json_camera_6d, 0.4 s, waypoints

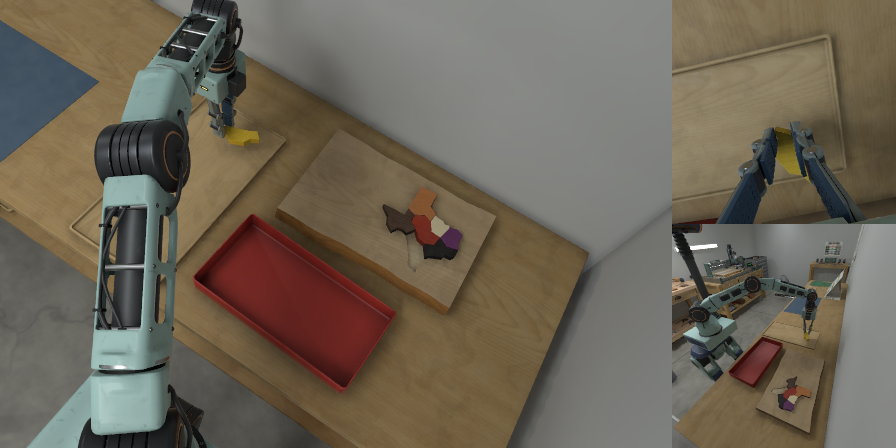R -239 -214 1166, -13 48 87, 48 -74 47, 21. Base. Camera 1015, 12 -47 -87
{"arm": {"position": [-0.239, -0.214, 1.166], "rotation": [-0.866, -0.480, 0.137, 0.483, -0.738, 0.472], "gripper": 0.021}, "base": [0.000, 0.000, 0.000]}

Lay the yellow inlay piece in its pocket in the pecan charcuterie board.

{"arm": {"position": [-0.132, -0.155, 1.113], "rotation": [-0.991, -0.111, -0.080, 0.058, -0.870, 0.489], "gripper": 0.000}, "base": [0.000, 0.000, 0.000]}
